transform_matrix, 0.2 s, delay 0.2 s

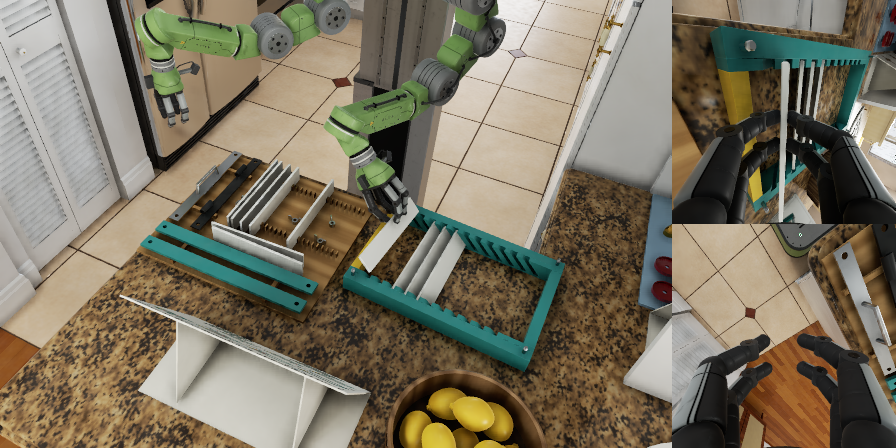R 433 -448 135, 0 0 -100, 53 85 0, 29, tips 18 -23 147, 18 23 147, -18 23 147, -18 -22 146. L 452 212 85, 12 65 -75, 5 75 66, 1, tips 18 8 146, 18 -9 147, -18 -9 147, -18 8 147. Base. Camera 1399 477 1053, -63 -28 -72, -44 90 3
right matrix: -0.849 0.529 0.003 0.433 0.529 0.849 0.000 -0.448 -0.003 0.002 -1.000 0.135; gripper: 0.029; thumb: 0.018 -0.023 0.147; index: 0.018 0.023 0.147; middle: -0.018 0.023 0.147; ring: -0.018 -0.022 0.146
left matrix: -0.991 0.052 0.123 0.452 0.120 0.751 0.649 0.212 -0.059 0.658 -0.750 0.085; gripper: 0.001; thumb: 0.018 0.008 0.146; index: 0.018 -0.009 0.147; middle: -0.018 -0.009 0.147; ring: -0.018 0.008 0.147
base: 0.000 0.000 0.000

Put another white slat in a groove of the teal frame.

right index: 0.018 0.023 0.146; middle: -0.018 0.023 0.146; ring: -0.018 -0.023 0.146
left matrix: -0.991 0.048 0.128 0.453 0.121 0.744 0.657 0.217 -0.064 0.667 -0.743 0.079; gripper: 0.000; thumb: 0.018 -0.005 0.139; index: 0.018 0.012 0.137; middle: -0.018 0.012 0.136; ring: -0.018 -0.012 0.137
